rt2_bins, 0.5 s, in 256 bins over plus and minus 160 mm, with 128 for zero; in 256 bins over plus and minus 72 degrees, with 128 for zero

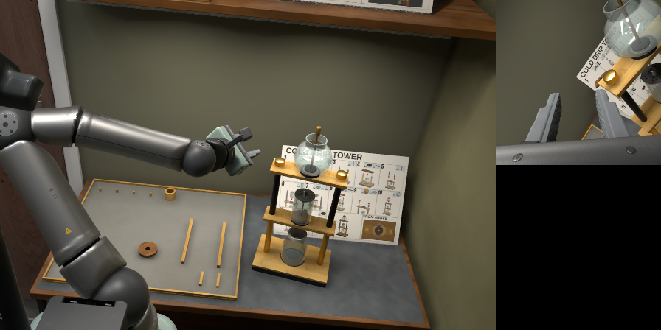R 447 -229 1247, 80 -49 -33, -59 -62 -52, 37. Base. Camera -553 -210 1910, 81 -2 -59, 4 -100 8

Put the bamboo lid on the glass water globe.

0 134 172 84 171 128 108 146 128 128 128
